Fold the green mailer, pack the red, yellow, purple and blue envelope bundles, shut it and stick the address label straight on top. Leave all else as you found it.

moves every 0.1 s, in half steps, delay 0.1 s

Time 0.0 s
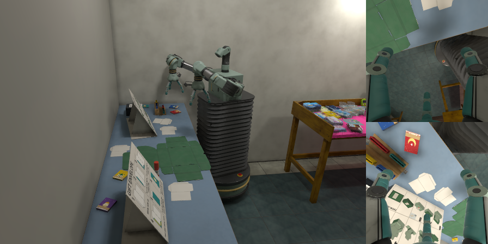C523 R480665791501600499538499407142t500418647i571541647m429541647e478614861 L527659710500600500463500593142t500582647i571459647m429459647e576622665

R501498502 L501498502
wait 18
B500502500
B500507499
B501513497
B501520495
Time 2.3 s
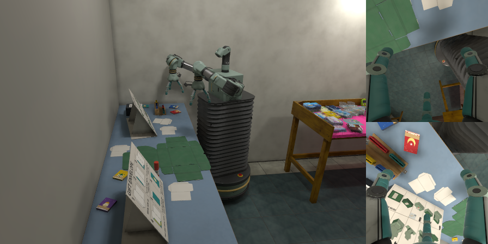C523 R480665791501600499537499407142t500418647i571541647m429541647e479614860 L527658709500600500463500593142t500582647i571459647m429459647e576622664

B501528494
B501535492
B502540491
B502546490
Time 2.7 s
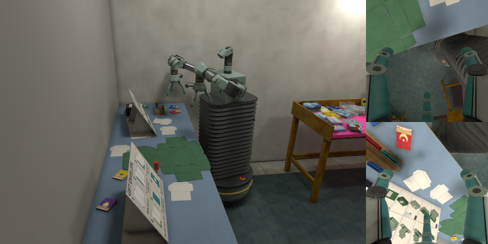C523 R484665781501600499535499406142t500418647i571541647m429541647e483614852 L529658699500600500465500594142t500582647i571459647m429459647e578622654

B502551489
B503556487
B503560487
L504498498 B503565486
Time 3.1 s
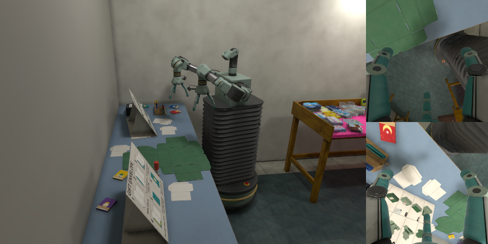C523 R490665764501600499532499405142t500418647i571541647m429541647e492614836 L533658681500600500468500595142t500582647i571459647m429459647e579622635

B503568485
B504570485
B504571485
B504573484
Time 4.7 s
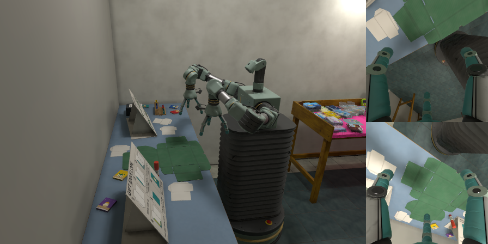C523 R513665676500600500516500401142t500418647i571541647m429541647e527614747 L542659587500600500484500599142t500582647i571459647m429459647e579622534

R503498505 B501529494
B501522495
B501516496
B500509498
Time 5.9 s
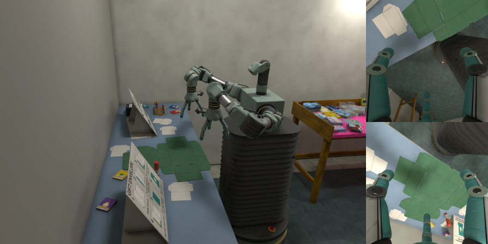C523 R514666666501600499520499402142t500421647i569540647m431540647e530614734 L540660576501600500481500598142t500580647i569460647m431460647e578622520

R446556539494442494500t500505499i495498499m505498499 L437564498493442492500t500494500i495503500m505503500
R445556537494440494500t500508499i495497498m505497498 L439564497494440494500t500492499i494503498m506503498
R446556534494440494500t500505498i498499497m502499497 L442564493494440494500t500495498i498501497m502501497
R447556533494440494500t500507499i493496498m507496498 L443562492494440494500t500494499i494503498m506503498
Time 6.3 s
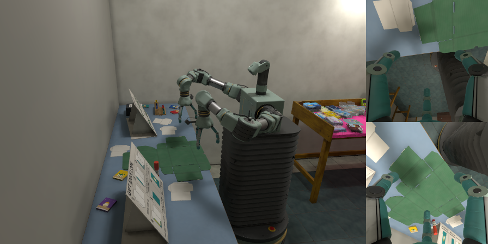C523 R504676673506600497552494415123t500430647i560534648m440534648e530620738 L529671575506600498449505586122t500570648i559466648m441466648e571628523

R448556530494440494500t500507499i491495499m509495499 L442562490494440494500t500493499i492505499m508505499
R447556531494440494500t500508500i492495500m508495500 L440562490494440494500t500492500i492505500m508505500
R446556530495440496500t500507500i494496500m506496500 L438562491494440494500t500492500i494504500m506504500
R444554531495440496500t500507500i495497500m505497500 L439564492494440494500t500493500i496503500m504503500
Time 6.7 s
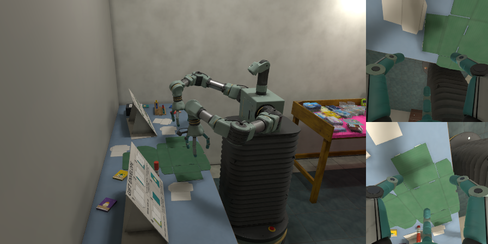C523 R495686678512599497578489438102t500440647i550529647m450529647e528625739 L519683573512599498422510562102t500560647i551471647m449471647e565635527

R446554530495440496500t500506500i493496500m507496500 L440564494494440494500t500494500i493504500m507504500
R446552530494440494500t500507500i495498500m505498500 L442564493493442495500t500494500i496502500m504502500
R447554529494440494500t500508500i493496500m507496500 L443564492493442495500t500493500i493504500m507504500
R446554530494440494500t500508500i491495497m509495497 L443564492493442495500t500493500i490505497m510505497
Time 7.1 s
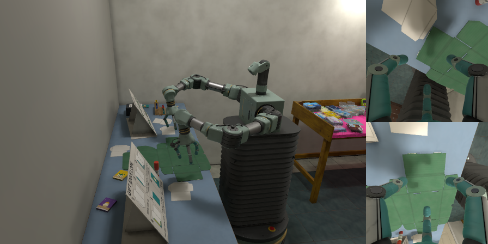C523 R485696683517599499594484470086t500448647i544525647m456525647e526630735 L508694571516599499406516530088t500552647i545474647m455474647e559642532

R447556531495438496500t500509496i493496497m507496497 L443566492494440494500t500492498i490506494m510506494e462556548
R444556531495438496500t500511491i493496493m507496493 L442566493495440496500t500489492i491505491m509505491e460552552
R447552529495442496500i495497494m505497494 L446564493495444496500t500490491i495503494m505503494e461546553
R465538519498460496500t500505495i496498495m504498495 L463546495496460497500t500493498i495503499m505503499e472532540
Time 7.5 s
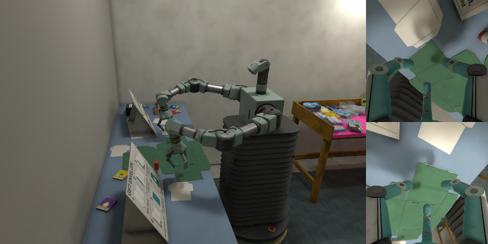C523 R475706688520598502598480505062t500461640i534520641m466520641e522634728 L498706570520598503402520495061t500540642i532481639m468481639e552650539

Rt500504500i495497500m505497500 L482520496t500492499i489506496m511506496e482518526
R497498504t500499501i499499499m501499499 Lt500500498i500500499m500500499
Rt500500501i498499499m502499499 Lt500500499i499500499m501500499
Rt500503501i494497497m506497497 Lt500497498i496502497m504502497
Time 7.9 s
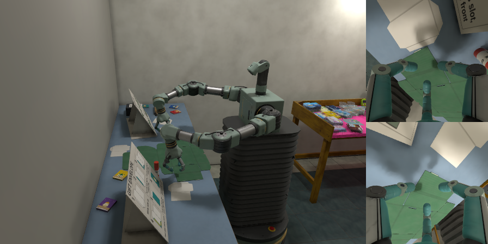C523 R472709690521598504596478518054t500464639i530517638m470517638e521638722 L494710569521598504404521482048t500534638i527484637m473484637e549654543

Rt500500498i501501499m499501499 L501498502t500501500i503499500m497499500
Lt500502499i505498501m495498501
R504498500 Li506497502m494497502
Ri502501500m498501500
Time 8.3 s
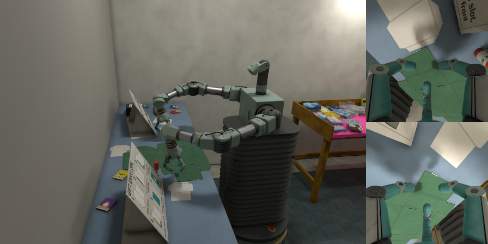C523 R472710690521598504596478518054t500464637i530517637m470517637e521638722 L494710569521598504404521482052t500535638i529483637m470483637e549654543

Lt500500499m499499500
hold
hold
Lt500501500
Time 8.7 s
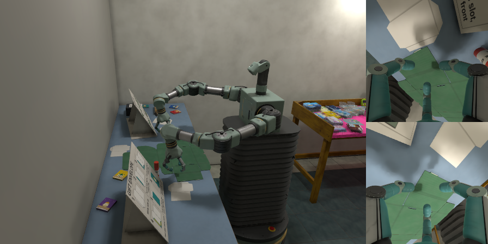C523 R472710690521598504596479518056t500464637i531518637m469518637e521638722 L494710569521598504404521482055t500535637i531483637m469482637e550654543

hold
R506512499 L507512501
R512540498500498500500 L515538499
R519562497 L520560498
R519568497 L520566498500498500500
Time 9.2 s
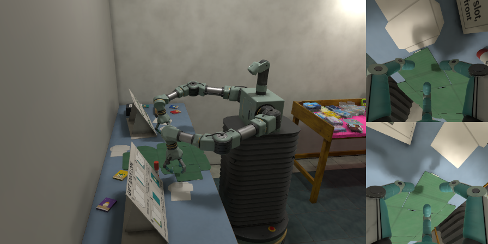C523 R473713690521598505596478519056t500464637i531518637m469518637e521639723 L495714569520598504404521482056t500536637i531483637m469482637e550655543

R517558498 L516556500
R514544501 L514544501
R520528507 L516528505
R529512511 L523514508500502500500
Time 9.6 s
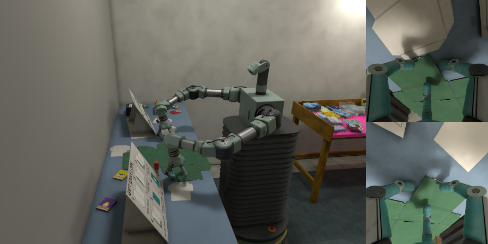C523 R475723689521598505596478519056t500464637i531518637m469518637e521646724 L497724569520598505404521481055t500536637i531483637m469482637e552662541

R543506520500502500500 L531508515499504498500
R554504528499506498500 L532506521499506498500t500501502
R559502536499508498500 L531506528501508497500t500502502
R560502540499508498500t500499502 L529506532501508497500t500502503
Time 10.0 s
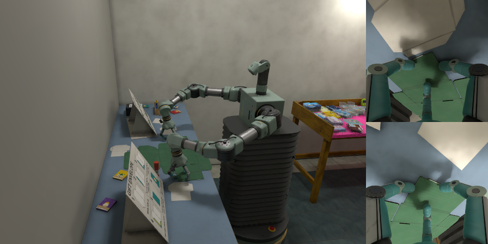C523 R481724692520598504596480517055t500465636i531518637m469518637e523646731 L501724571519598504403520483055t500535636i531483637m469482637e554664539

R552502533501508497500 L525506530
L517506518501504497500t500503503
R516504509501502497500 L512506509
Rt500499502 Lt500504503
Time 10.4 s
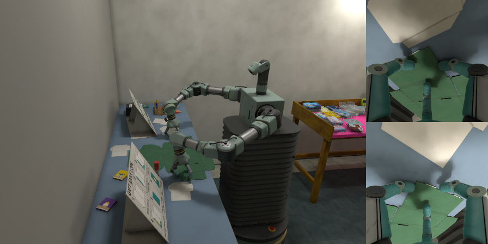C523 R488724697520598503597480514056t500464637i531518637m469518637e526645741 L504724575519598503403519486055t500534636i531483637m469482637e555665539

hold
Lt500504503
B495500500
Lt500505503 B483500500
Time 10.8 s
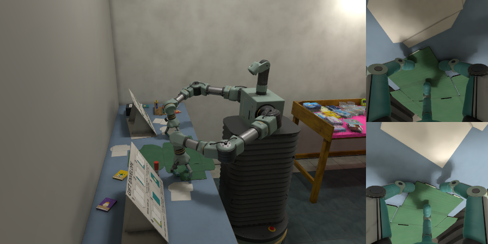C523 R488724697520598503597480514055t500465637i531518637m469518637e527645741 L504724575519598503403519486055t500535636i531483637m469482637e555665539

B468500500
Lt500503503 B458500500
L519508501 B459500500
Rt500499501 Lt500500502 B469500500
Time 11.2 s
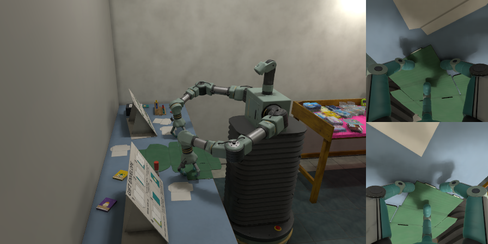C523 R502724699520598503597480514056t500464637i531518637m469518637e538644744 L518724577518598503403519487057t500538638i531483637m469482637e566664540

hold
Lt500498500
hold
Rt500497501
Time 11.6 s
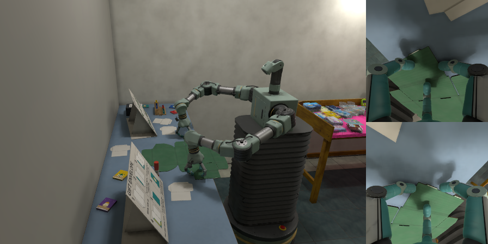C523 R508724700521598503597479514052t500469635i531518637m469518637e545645743 L523724578520598504403520487052t500531635i531483637m469482637e573665542

Rt500493503 Lt500508504
Rt500492503 Lt500510505
Rt500494502 Lt500510505
Lt500509504
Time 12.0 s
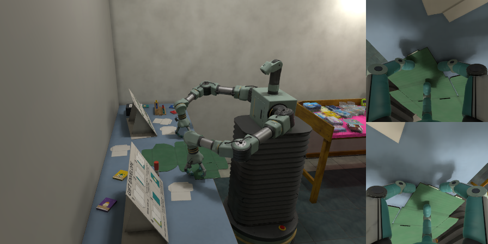C523 R508724700521598503597479514054t500466636i531518637m469518637e545645744 L523724578520598504403520487054t500533636i531483637m469482637e573665541

Rt500496501 Lt500508503
Lt500508502
Rt500496500 Lt500508502
Rt500496501
R502498499 L502498499500500500500i500500499m501500499
R503486485501496502500 L496486497502500499500t500504502i499500499
R504468461500492504500t500497501 L489468492504500500500t500503501
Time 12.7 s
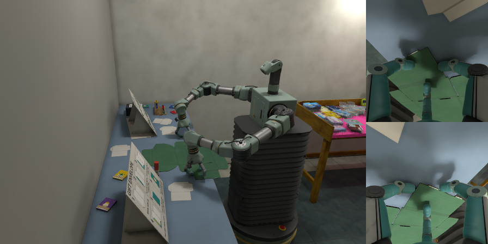C523 R508724700521598503597479514055t500465634i531518637m469518637e545645744 L523724578520598504403520487054t500534635i531483637m469482637e573665541

R529462432500478513500t500499501 L485462510513498502500t500495497i496502496m504503496
R567470409502460524500t500501502 L489468542523494505500t500495498i497502499m503502499
R601482397504446532500 L496482575532492508500t500492497i492505497m508505497
R616490391504438537500 L499490594535490510500t500497498i496502498m504502498
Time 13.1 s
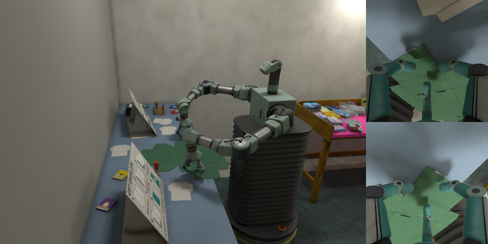C523 R511720691514599505596485524056t500463636i531518637m469518637e545642742 L521720580519598510403520487049t500533634i528484634m472484634e573663541

R619494392502436538500 L499494598537490509500t500492498i492504498m507504498
R616496391501436536500 L497494599538490511500t500493499i494503499m506503499
R616496391501436536500 L497496599538490511500t500493500i491505500m509505500
R616494391501436536500 L497494599538490511500t500495500i495503500m505503500e506568528
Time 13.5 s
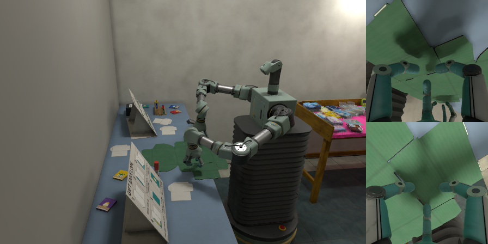C523 R530719672489599508581504558056t500464637i531518637m469518637e542638734 L520719597512594531403517485032t500524632i520488633m479488632e574671543

R619494392501436536500 L497494599538490511500t500490500i494504500m506504500e508572535
R620494389501438536500 L497494599538490511500t500493500i496503500
R612502400502442533500 L497498595535490510500t500497500i496503500m504502500
R598512417501446531500 L499506585530492509500t500497500i495502500m504502500
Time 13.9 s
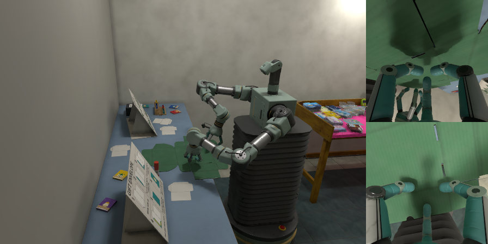C523 R549718653466594501551518584056t500464637i531518637m469518637e537635708 L519718614504586552402514483015t500515633i513492633m487492633e575683548

R566528450501460522500 L500518564522494506500t500496500i495502500m504502500
R530542484500476513500 L500532538514496504500t500496500i495502500m504503500
R491538505 L501540518t500495500i496503500m504503500
R461518508 L499540507t500495500i496503500m504503500
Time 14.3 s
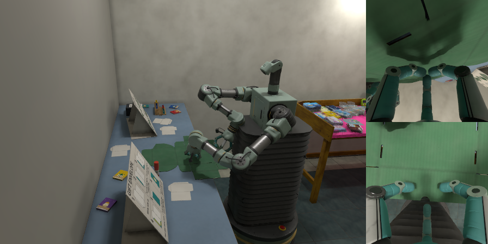C523 R562722642453588491525523594056t500464637i531518637m469518637e540636683 L518720626498577564403513481005t500511633i508495633m491495633e577692554

R454482503 L500528504t500495500m505502500
R462448498500498500500 L502522504t500498498i498503498m504501497
R467428498498494501500 Lt500494495i494506494m510505492
R461422499499488503500 Lt500489492i488510489m517508487
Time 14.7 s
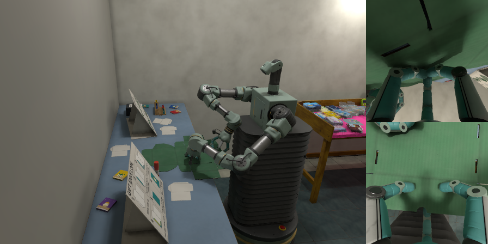C523 R556722642453587490524523594057t500464637i531518637m467519638e539635689 L518724627497576564403513481000t500508633i503495632m491496634e578694554

R449430498497478504500 Lt500486489i485512484m521510482
R437440498498468505500m507495498 Lt500487490
R429458500497462506500m509493497 L505518504
R423474501495456507500m510492497e508482598
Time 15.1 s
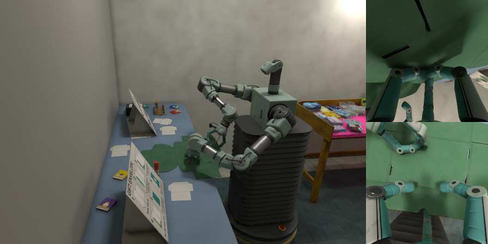C523 R548711642452587485513524596061t500464637i531518637m462523639e539625700 L517724627498577564403513481000t500506632i501496631m491500632e578694555

R422496504495454507500m511493497
R421514505496454509500m511496498
R437520505495464507500
R462514505497478506500m509499499
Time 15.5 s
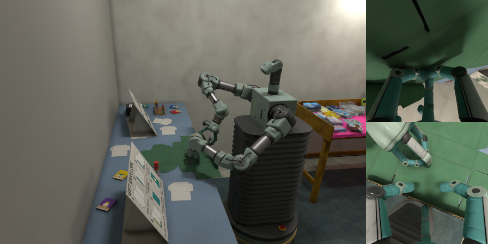C523 R536709641455584471487526596056t500464637i531518637m466514636e540624715 L517724627497577564403513481000t500506632i500496631m491500632e578694555

Rm507501499 L506516503i487512485
Rm505503500
Rm504504501
R498502501500500500500m502505501
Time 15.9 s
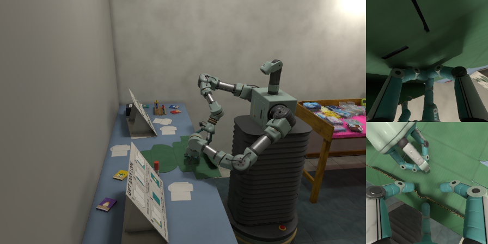C523 R531710642456583465477527593052t500464637i531518637m473513635e540626720 L517724627497577564403513481000t500506632i500496631m491500632e578694555

R512492505501508497500m501506502
R535476510503524494500m499506502
R552460520505532493500m498505502
R555448529505534493500m496504502
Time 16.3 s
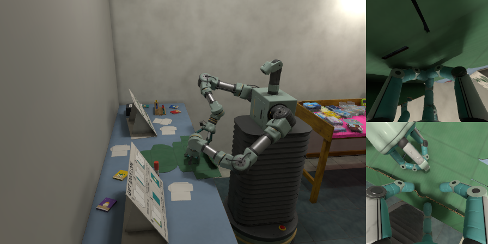C523 R533709642456584467482527595052t500464637i531518637m475517636e541625719 L517724627498577564403513481000t500506632i500496631m491500632e578694555

R537444546502534492500i501500501m495503502 L506514503
R515442560497538486500t500500501e523458551 L506512503
R490454569490550478500t500498503i503502504m495502504e524478578 L507508505
R474470569485566467500t500497503i501501501m498499501e521504589 L507504505501498502500
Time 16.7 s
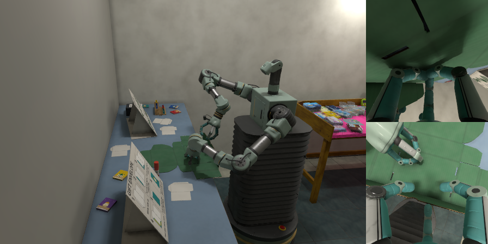C523 R540700649455586478503526596057t500464638i532518638m469521639e543617720 L517724627498577564403513481000t500506632i500496631m491501632e578694555

R464484563480578459500t500497504i503502505m496499504e518524591 L508500507
R458494561478586455500t500498503i501500502m499498501 L507496505502496499500
R456496561476588456500t500496505i504502506m497501505 L507492505
R454496562476588456500t500498502i501501502m499500502 L506488503500496500500
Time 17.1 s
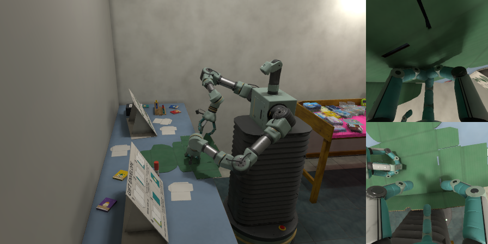C523 R534697661467593485548530582065t500460642i535520642m465521642e546619735 L517724627497577564403512480000t500506632i501496631m491500632e578695554

R454494562476586456500t500495503i504502503m496502503 L505484502
R454494562478586455500t500499501i501501501m499500501 L503482501501496502500
R453494560479586457500t500495502i504502502m496502502 L503480501
R453496560479586457500t500500501i500500501m500500501 L503482501
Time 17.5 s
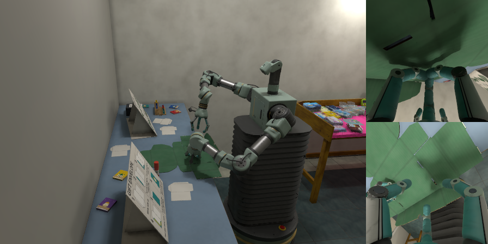C523 R527696671485598485589520542073t500456646i538522646m461522646e550626748 L518722628496577564403513478000t500506631i501495631m491500632e579694554

R453496560476586456500t500495500i504502500m496503500 L504482500500498500500
R452498558476584456500t500499500i501500500m500501500 L505484502
R448500551472582454500t500494500i505503500m495503500 L514486504500502500500
R442500536469576451500t500499500i501501500m499500500 L527488508500510500500
